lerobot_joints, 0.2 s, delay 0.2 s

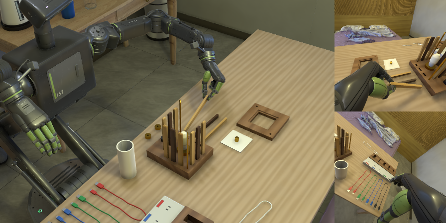R joints 7 115 30 117 -72 78 -142, 367 -325 307, 0 0 -100, 100 0 0, 96, tips 15 -12 123, 21 106 124, 4 106 125, -13 107 122, -28 104 102. L joints 64 78 -61 96 107 -49 22, 510 331 104, 0 -60 -80, -100 0 0, 0, tips 15 -38 124, 16 -55 126, 6 -45 62, -10 -43 56, -22 -42 51. Torso joints 261. Base. Camera 1195 -808 1128, -47 61 -64, 80 59 -3
{"right_j1.pos": 6.9, "right_j2.pos": 114.6, "right_j3.pos": 29.9, "right_j4.pos": 117.5, "right_j5.pos": -72.1, "right_j6.pos": 78.2, "right_j7.pos": -141.8, "right_grip.pos": 100, "right_thumb_x.pos": 15.0, "right_thumb_y.pos": -12.0, "right_thumb_z.pos": 123.1, "right_index_x.pos": 21.1, "right_index_y.pos": 105.6, "right_index_z.pos": 124.2, "right_middle_x.pos": 4.0, "right_middle_y.pos": 106.2, "right_middle_z.pos": 125.3, "right_ring_x.pos": -12.5, "right_ring_y.pos": 106.7, "right_ring_z.pos": 121.6, "right_little_x.pos": -28.1, "right_little_y.pos": 104.4, "right_little_z.pos": 102.2, "left_j1.pos": 64.2, "left_j2.pos": 77.7, "left_j3.pos": -60.9, "left_j4.pos": 96.3, "left_j5.pos": 107.1, "left_j6.pos": -48.5, "left_j7.pos": 22.3, "left_grip.pos": 0, "left_thumb_x.pos": 15.0, "left_thumb_y.pos": -38.2, "left_thumb_z.pos": 124.1, "left_index_x.pos": 16.0, "left_index_y.pos": -55.4, "left_index_z.pos": 125.6, "left_middle_x.pos": 6.3, "left_middle_y.pos": -45.2, "left_middle_z.pos": 62.2, "left_ring_x.pos": -10.4, "left_ring_y.pos": -43.1, "left_ring_z.pos": 55.6, "left_little_x.pos": -22.0, "left_little_y.pos": -42.2, "left_little_z.pos": 50.7, "t1.pos": 261.5, "forward.pos": 0.0, "left.pos": 0.0, "turn_left.pos": 0.0}

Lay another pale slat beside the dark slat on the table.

{"right_j1.pos": 6.9, "right_j2.pos": 114.7, "right_j3.pos": 29.9, "right_j4.pos": 117.5, "right_j5.pos": -72.1, "right_j6.pos": 78.2, "right_j7.pos": -141.8, "right_grip.pos": 100, "right_thumb_x.pos": 14.9, "right_thumb_y.pos": -11.9, "right_thumb_z.pos": 123.1, "right_index_x.pos": 21.1, "right_index_y.pos": 105.6, "right_index_z.pos": 124.3, "right_middle_x.pos": 3.9, "right_middle_y.pos": 106.2, "right_middle_z.pos": 125.3, "right_ring_x.pos": -12.6, "right_ring_y.pos": 106.7, "right_ring_z.pos": 121.6, "right_little_x.pos": -28.2, "right_little_y.pos": 104.3, "right_little_z.pos": 102.2, "left_j1.pos": 60.2, "left_j2.pos": 77.9, "left_j3.pos": -61.7, "left_j4.pos": 95.4, "left_j5.pos": 108.6, "left_j6.pos": -44.3, "left_j7.pos": 18.5, "left_grip.pos": 0, "left_thumb_x.pos": 18.0, "left_thumb_y.pos": -55.2, "left_thumb_z.pos": 118.0, "left_index_x.pos": 19.1, "left_index_y.pos": -39.1, "left_index_z.pos": 119.2, "left_middle_x.pos": 6.3, "left_middle_y.pos": -45.2, "left_middle_z.pos": 62.1, "left_ring_x.pos": -10.6, "left_ring_y.pos": -43.3, "left_ring_z.pos": 55.2, "left_little_x.pos": -21.5, "left_little_y.pos": -42.3, "left_little_z.pos": 50.8, "t1.pos": 261.5, "forward.pos": 0.0, "left.pos": 0.0, "turn_left.pos": 0.0}
